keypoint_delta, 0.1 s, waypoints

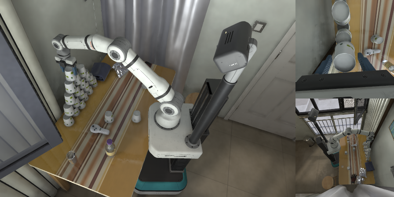R -417 924 906, 0 100 0, 96 0 -29, 71. Base. Camera 1297, 7 79 61, 100 -9 0

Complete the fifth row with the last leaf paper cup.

R499475501502501499501500497 B499500500
